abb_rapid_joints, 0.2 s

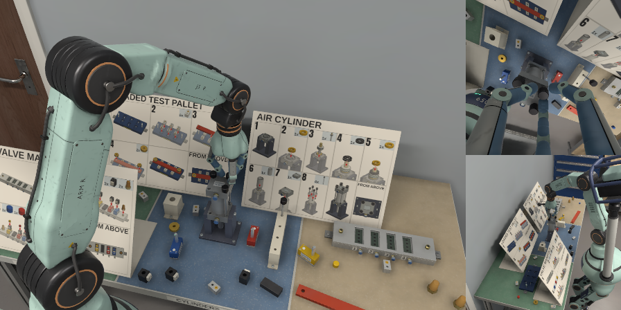R joints 29 14 106 4 54 63, 387 -217 220, -1 0 -100, -8 -100 0, 22, tips 0 -19 147, 17 9 147, -16 9 147. Torso joints 283. Base. Camera -355 -417 979, 72 18 -67, 25 -97 0
MoveAbsJ [29.3,13.7,106.2,4.3,54.2,63.0], vmax, fine, tool0;
g_MoveTo 22.1;
Set_thumb [0.0,-19.4,146.9];
Set_index [16.6,9.3,146.6];
Set_middle [-16.2,9.3,147.0];
Set_torso [283.3];
Set_base [0.0,0.0,0.0];

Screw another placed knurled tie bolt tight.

MoveAbsJ [29.2,13.6,106.3,4.1,54.0,36.3], vmax, fine, tool0;
g_MoveTo 22.5;
Set_thumb [0.0,-19.6,147.0];
Set_index [16.7,9.2,146.1];
Set_middle [-15.8,9.0,146.5];
Set_base [0.1,0.0,0.0];
